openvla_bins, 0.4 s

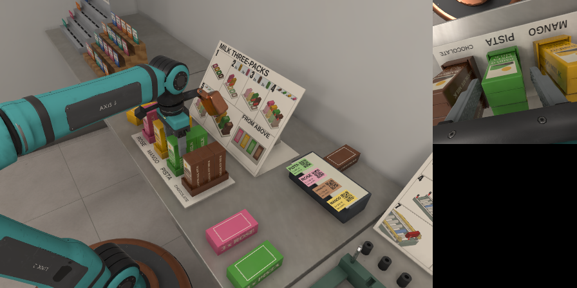R -120 0 910, 0 76 65, -56 -53 63, 72. Base. Camera 694, 0 -77 -64

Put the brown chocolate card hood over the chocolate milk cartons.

129 115 117 128 128 128 167 128 128 128
